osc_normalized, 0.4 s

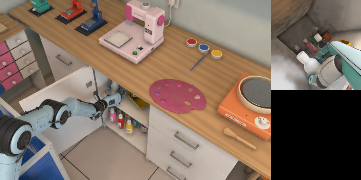R -5 841 93, -62 73 -29, 76 65 0, 44, tips 19 24 148, 25 86 149, 4 86 149, -15 83 145, -33 83 130. Camera 802 67 1365, -41 50 -76, 77 63 0

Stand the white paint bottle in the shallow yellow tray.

[0.253, -0.276, 0.061, -0.001, -0.001, -0.020, 0.48, 0.000, 0.000, 0.000, 0.000, 0.000, 0.000, 0.000, 0.000, 0.000, 0.000, 0.000, 0.000, 0.000, 0.000, 0.000]
